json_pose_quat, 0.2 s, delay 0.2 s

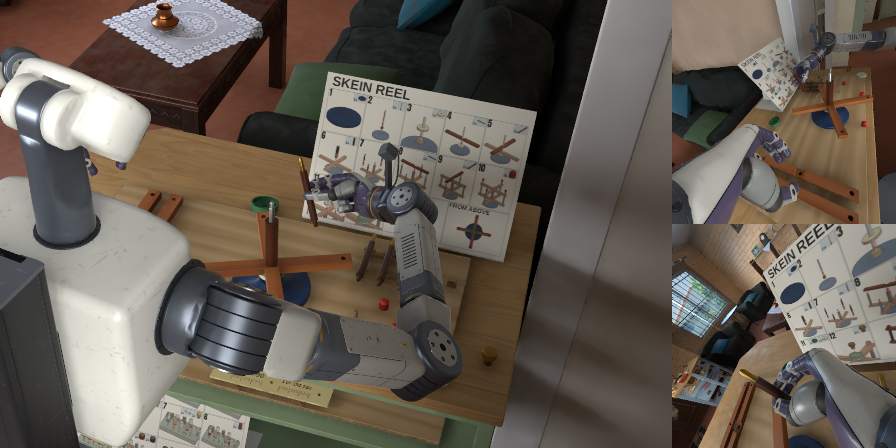R 620 -82 877, -31 91 -28, 93 23 -27, 8, tips 15 35 124, 24 58 126, 6 59 125, -10 42 56, -21 41 51. L 457 251 931, -22 -27 -94, -78 62 0, 35, tips 15 -22 124, 24 -72 125, 6 -72 126, -10 -40 66, -21 -39 60. Base. Camera -631 -614 1928, 72 28 -64, 40 -92 6
{"right": {"position": [0.620, -0.082, 0.877], "rotation": [0.534, -0.554, -0.575, -0.276], "gripper": 0.008, "thumb": [0.015, 0.035, 0.124], "index": [0.024, 0.058, 0.126], "middle": [0.006, 0.059, 0.125], "ring": [-0.010, 0.042, 0.056], "little": [-0.021, 0.041, 0.051]}, "left": {"position": [0.457, 0.251, 0.931], "rotation": [0.160, 0.429, -0.886, 0.075], "gripper": 0.035, "thumb": [0.015, -0.022, 0.124], "index": [0.024, -0.072, 0.125], "middle": [0.006, -0.072, 0.126], "ring": [-0.010, -0.040, 0.066], "little": [-0.021, -0.039, 0.060]}, "base": [0.000, 0.000, 0.000]}

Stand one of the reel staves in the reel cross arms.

{"right": {"position": [0.611, -0.029, 0.880], "rotation": [0.598, -0.413, -0.617, -0.302], "gripper": 0.000, "thumb": [0.017, 0.052, 0.118], "index": [0.022, 0.048, 0.122], "middle": [0.006, 0.052, 0.122], "ring": [-0.010, 0.042, 0.057]}, "left": {"middle": [0.006, -0.072, 0.125], "ring": [-0.010, -0.040, 0.065]}}
